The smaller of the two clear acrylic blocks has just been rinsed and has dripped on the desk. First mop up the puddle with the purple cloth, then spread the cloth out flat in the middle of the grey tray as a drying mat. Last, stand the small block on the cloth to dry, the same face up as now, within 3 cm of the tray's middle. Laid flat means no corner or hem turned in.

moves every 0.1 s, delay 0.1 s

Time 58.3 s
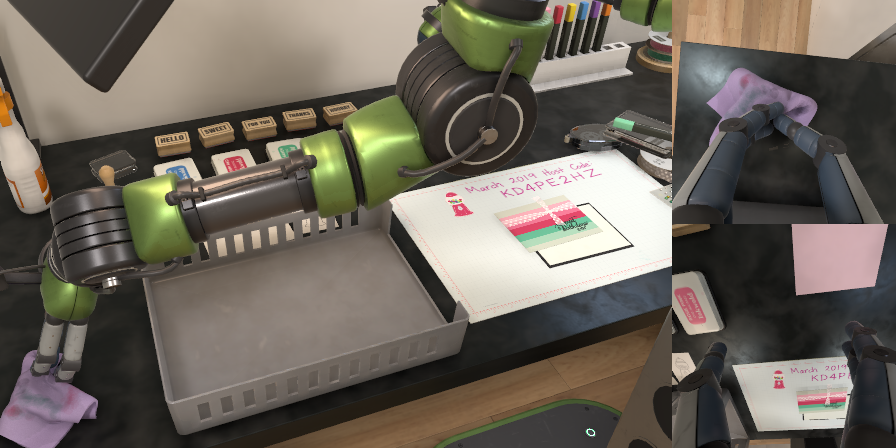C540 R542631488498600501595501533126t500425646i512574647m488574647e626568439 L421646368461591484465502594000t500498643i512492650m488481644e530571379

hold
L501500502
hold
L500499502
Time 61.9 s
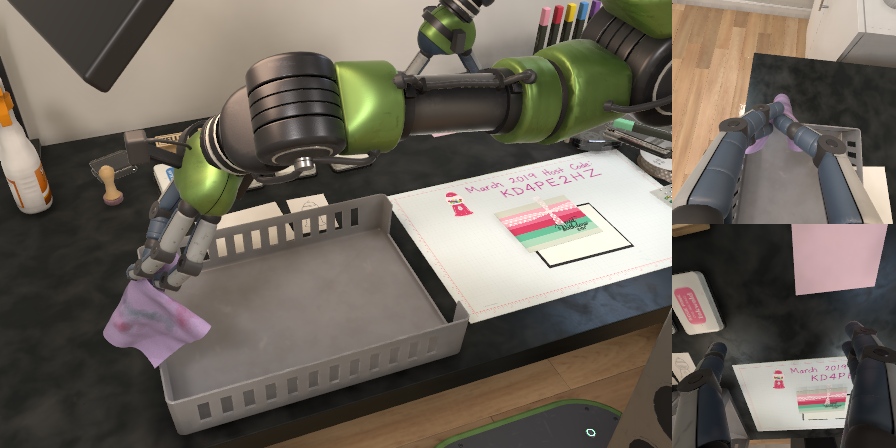C540 R542631488498600501595501533126t500425646i512574647m488574647e626568439 L457610369444580478465501594000t500497643i512492650m488481644e574567392

L541523505502500493500
L535527508502500493500
L524529512502500493500
L514530515502500494500
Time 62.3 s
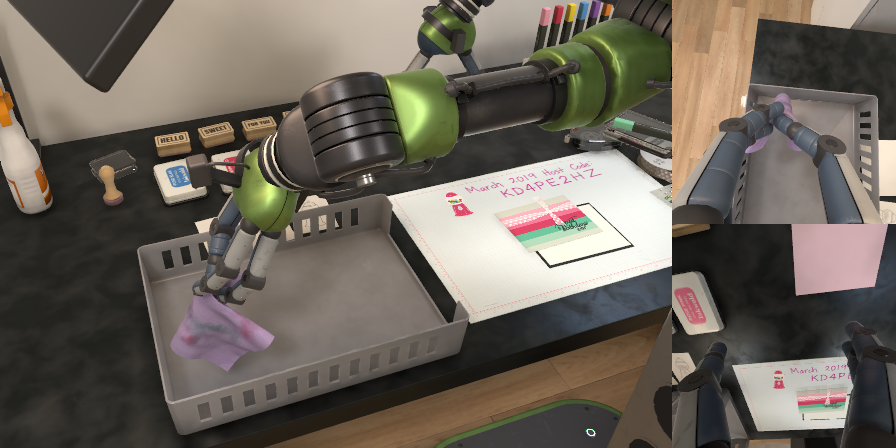C540 R542631488498600501595501533126t500425646i512574647m488574647e626568439 L471618371450584480465501594000t500497643i512492650m488481644e583563399

L504529517502500494500
L498529519502500495500
L494528520502500495500
L494528520502500495500
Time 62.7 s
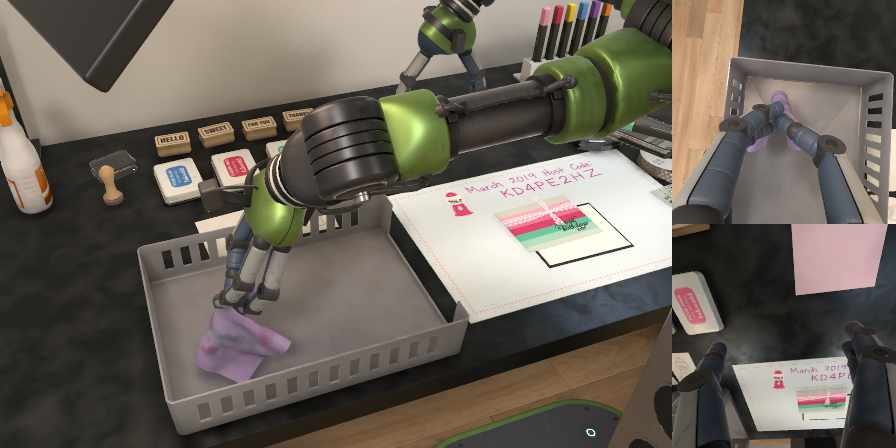C540 R542631488498600501595502533126t500425646i512574647m488574647e626568439 L472628377456588482465502594000t500497643i512492650m488481644e585563395

L493527520502500495500
L494527520502500496500
L494527520502500496500
L494527519502500496500
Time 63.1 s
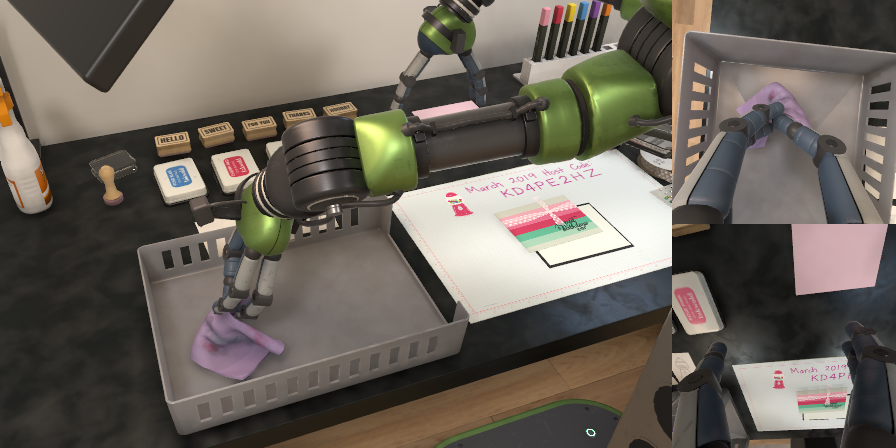C540 R542631488498600501595501533126t500425646i512574647m488574647e626568439 L470639385461591484465502594000t500497643i512492650m488481644e580565386

L495523517502500496500
L496519514502500497500
L498511509
L499505504501501499500
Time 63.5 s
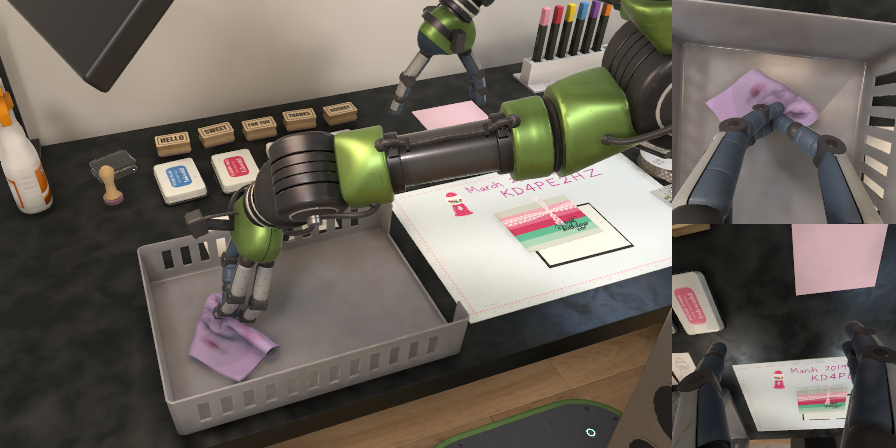C540 R542631488498600501595501533126t500425646i512574647m488574647e626568439 L468646390465592485465502594000t500497643i512492650m488481644e576567383

hold
hold
hold
Li500520491
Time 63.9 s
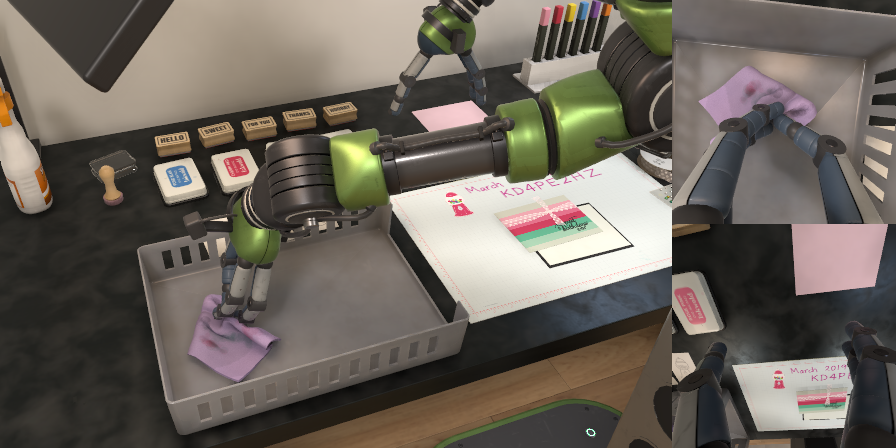C540 R542631488498600501595501533126t500425646i512574647m488574647e626568439 L468647391465593486465501594000t500497643i512492650m488481644e575567382

Lt500501499i500510494m500498501
Lt500517502i500489498m500492501
Lt500528503i500482498m500489502
Lt500526503i500482499
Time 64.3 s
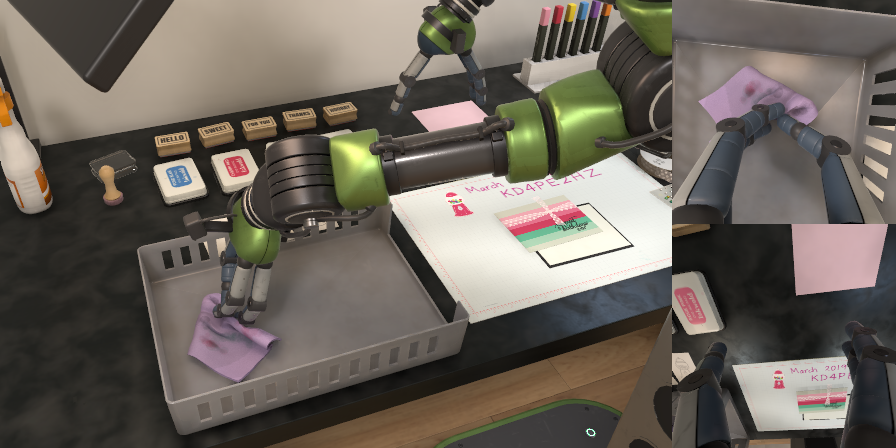C540 R542631488498600501595501533126t500425646i512574647m488574647e626568439 L468647391465593486465501594005t500506644i512490648m488477645e575567382

Lt500521501i500483499
Lt500511500i500490499
hold
Lm500499500
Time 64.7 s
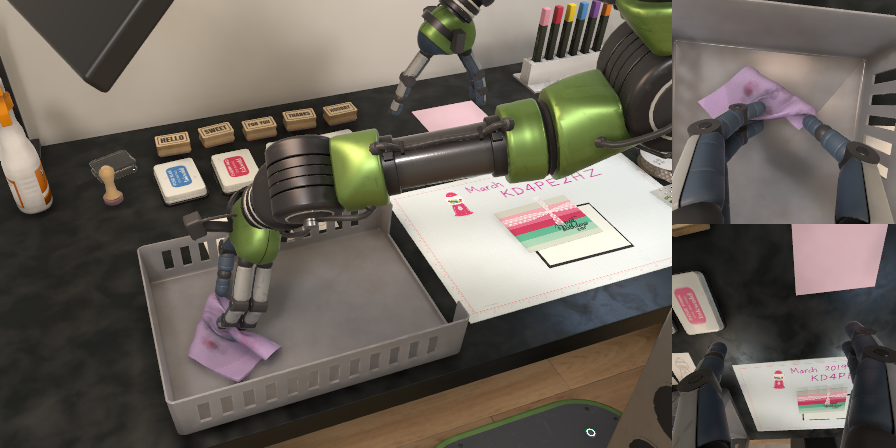C540 R542631488498600501595501533126t500425646i512574647m488574647e626568439 L468647391465593486466501594043t500531646i512471647m488470646e575567382

Li500499500
L501498500
L501492499
L502485499
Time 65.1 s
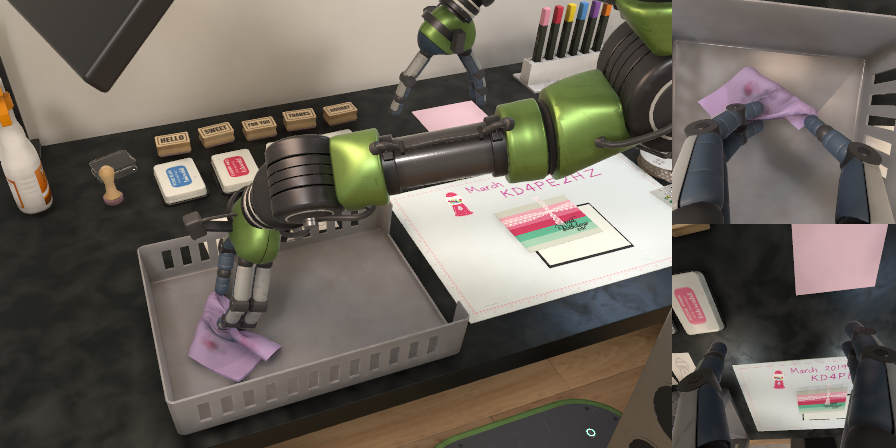C540 R542631488498600501595501533126t500425646i512574647m488574647e626568439 L468646391465593486466501594045t500532646i512470647m488470646e575567382

L504482498501504499500
L508484497502510498500
L511490495502516497500
L512495494503519497500
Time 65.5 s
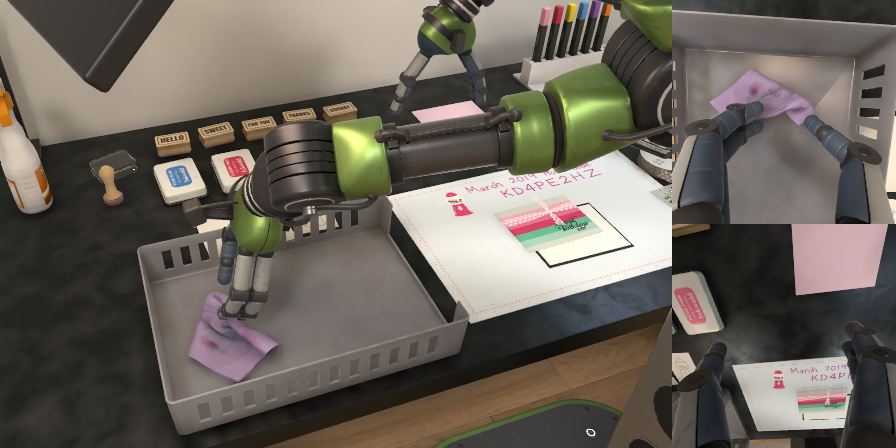C540 R542631488498600501595501533126t500425646i512574647m488574647e626568439 L470641390466593490474501597045t500532646i512470647m488470646e577567385

L513498494503521496500
L513499494504522496500
L514499494504522496500
L514500494504522496500
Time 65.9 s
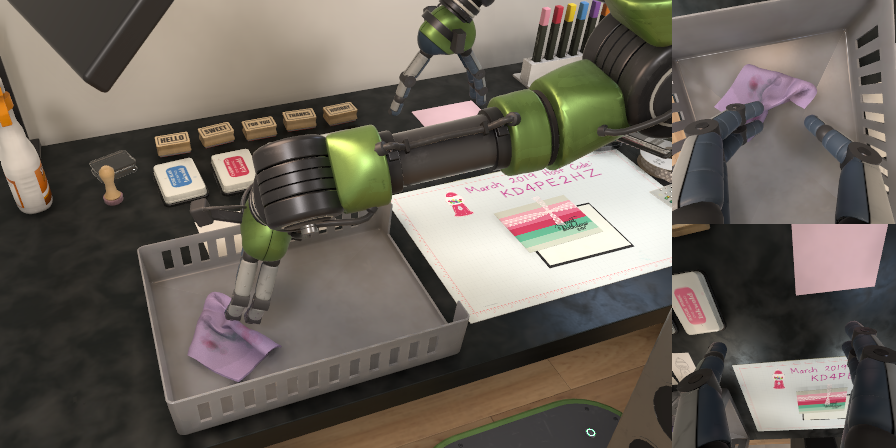C540 R542631488498600501595501533126t500425646i512574647m488574647e626568439 L474641388469595503499497600045t500532646i512470647m488470646e573568389

L514500494504522495500
L514501494503522495500
L513501494503522495500
L512501494503521496500
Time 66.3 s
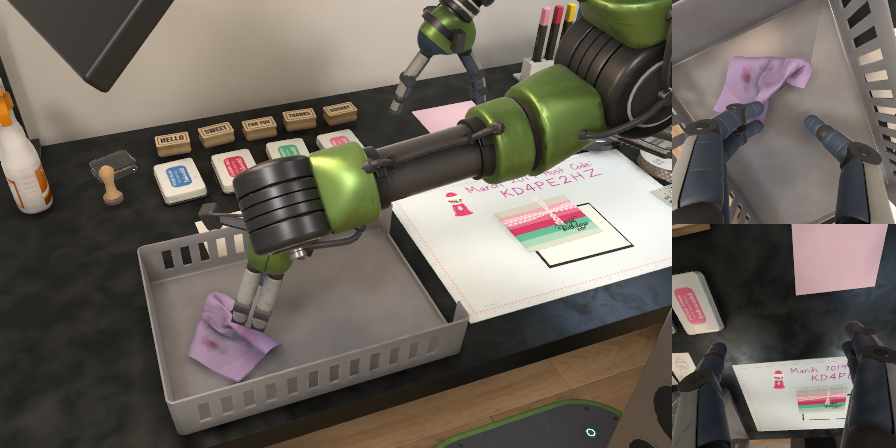C540 R542631488498600501595501533126t500425646i512574647m488574647e626568439 L478641387475596512522493597045t500532646i512470647m488470646e569569390

L510502495503519496500
L508503496502516497500
L506508497501510498500
L506513497501505498500
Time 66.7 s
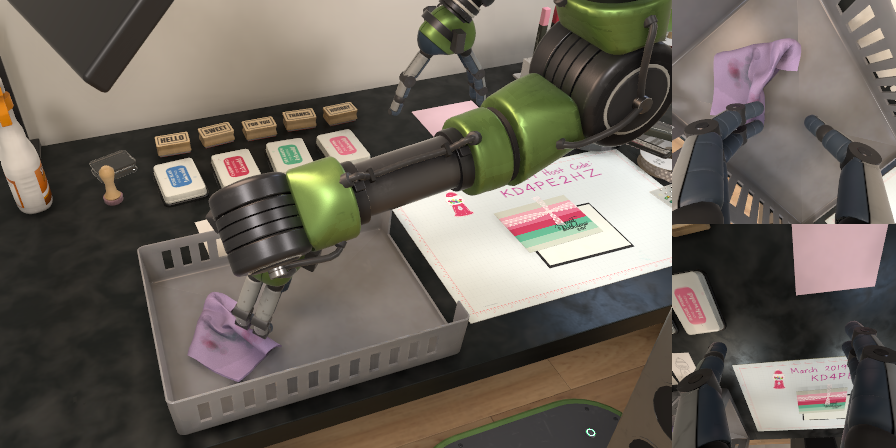C540 R542631488498600501595501533126t500425646i512574647m488574647e626568439 L482642386482596520542489590045t500532646i512470647m488470646e563570389

L504517498
L502516499
L501511500
hold
